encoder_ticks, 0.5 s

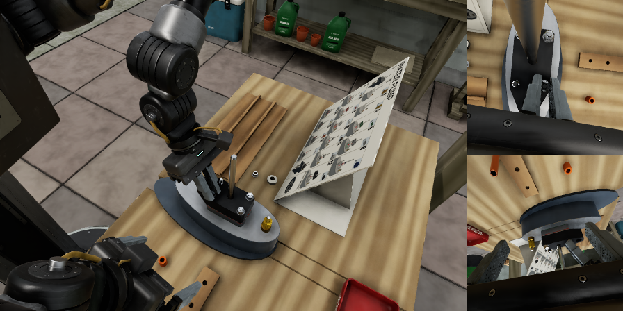R joints 96 27 -93 122 -53 -9 111, 469 -9 992, 17 56 -81, -96 29 0, 110. L joints 114 26 -123 135 -58 -26 -4, 473 173 946, 42 -13 -90, -29 -96 0, 12. Torso joints 716. Base. Camera 602 -128 1468, -18 61 -77, 94 34 5
3140,2352,987,3433,1444,1943,3305,110,3341,2348,652,3584,1386,1758,1997,12,716,0,0,2048

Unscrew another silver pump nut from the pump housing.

3141,2352,988,3433,1443,1945,3307,110,3373,2211,617,3571,1307,1795,2399,0,715,0,0,2048
